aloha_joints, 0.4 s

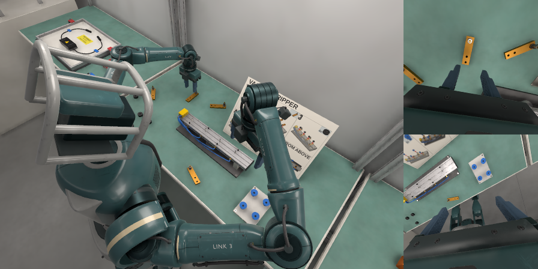R joints 109 35 -71 100 -67 116 -107, 393 -138 363, 0 0 -100, 0 -100 0, 110. L joints 95 62 -104 75 -85 82 31, 506 452 100, 0 -1 -100, 34 -94 1, 48. Torso joints 425. Base. Camera 97 -398 923, 30 53 -80, 87 -49 0
[1.663, 1.089, -1.815, 1.303, -1.475, 1.423, 0.544, 0.44, 1.906, 0.603, -1.234, 1.744, -1.170, 2.020, -1.859, 1.00, 0.425, 0.000, 0.000, 0.000]

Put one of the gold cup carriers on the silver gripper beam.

[1.584, 1.057, -1.817, 1.195, -1.470, 1.346, 0.471, 0.44, 1.906, 0.603, -1.234, 1.744, -1.169, 2.020, -1.859, 1.00, 0.425, 0.000, 0.000, 0.000]
